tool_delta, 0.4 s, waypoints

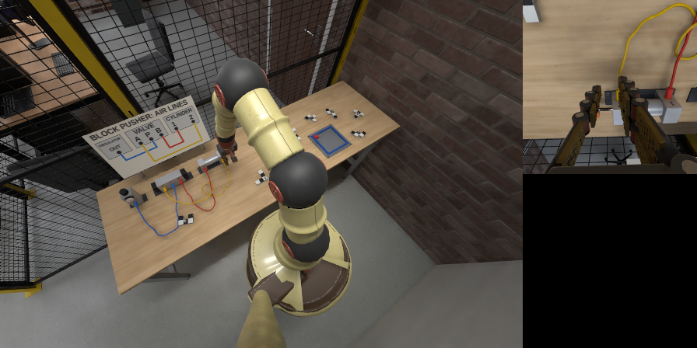R -179 900 574, -10 98 16, -85 0 -53, 27. Base. Camera 1035, 0 88 47, 100 0 0

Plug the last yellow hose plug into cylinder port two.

R554453448499501501513 B500500500
